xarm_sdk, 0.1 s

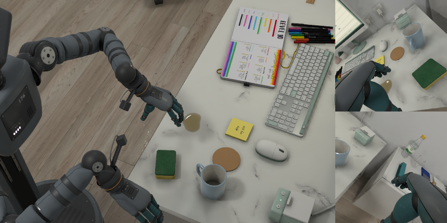R 526 -69 200, 0 0 -100, 100 0 0, 96, tips 15 -12 123, 21 106 124, 4 106 125, -13 107 122, -28 104 102. L 423 270 130, -1 0 -100, -96 -27 1, 96, tips 15 12 123, 21 -106 124, 4 -106 125, -13 -107 122, -28 -104 102. Camera 885 -581 1459, -28 54 -80, 90 43 -2
right.set_servo_cartesian([526.1, -69.5, 200.1, -179.9, 0.1, 90.0])
right.set_gripper_position(850)
right.move_thumb(15.0, -12.0, 123.1)
right.move_index(21.1, 105.6, 124.2)
right.move_middle(4.0, 106.2, 125.3)
right.move_ring(-12.5, 106.7, 121.6)
right.move_little(-28.1, 104.4, 102.2)
left.set_servo_cartesian([422.6, 269.5, 129.9, 179.6, 0.0, -74.5])
left.set_gripper_position(850)
left.move_thumb(15.0, 12.0, 123.1)
left.move_index(21.1, -105.7, 124.2)
left.move_middle(4.0, -106.2, 125.3)
left.move_ring(-12.5, -106.9, 121.5)
left.move_little(-28.2, -104.4, 102.2)

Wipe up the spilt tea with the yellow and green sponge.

right.set_servo_cartesian([527.0, -70.8, 199.4, -179.9, 0.1, 90.0])
left.set_servo_cartesian([450.0, 225.5, 100.1, 180.0, -0.2, -70.0])
